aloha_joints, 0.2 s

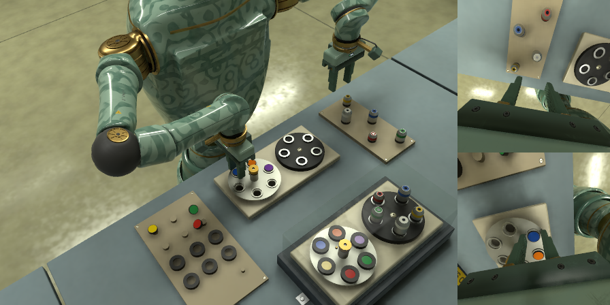R joints 104 33 -110 134 -126 89 -15, 325 -115 900, 0 0 -100, -100 -1 0, 30. L joints 118 70 -107 144 128 -104 105, 316 261 985, -1 0 -100, 0 -100 0, 47. Torso joints 298. Camera 936 -494 1764, -58 34 -74, 58 81 -8
[2.059, 1.225, -1.859, 2.509, 2.231, -1.812, 1.831, 0.43, 1.812, 0.582, -1.928, 2.345, -2.198, 1.553, -0.260, 0.27, 0.298]

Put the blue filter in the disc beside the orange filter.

[2.060, 1.226, -1.859, 2.509, 2.231, -1.812, 1.831, 0.43, 1.839, 0.589, -1.906, 2.358, -2.166, 1.569, -0.270, 0.27, 0.298]
